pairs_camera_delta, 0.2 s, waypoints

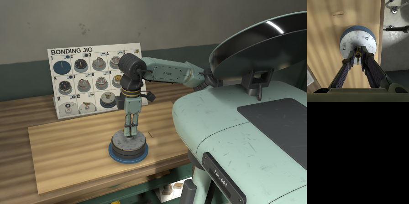R -86 97 1004, -8 85 52, 33 52 -79, 16. Base. Camera 726, 8 -85 -52

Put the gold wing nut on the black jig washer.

position x=+0 y=+1 z=+1 rotation rx=-0.1 ry=-0.1 rz=+0.1 grip=-8 | base forward=+0 left=+0 turn_left=+0.0
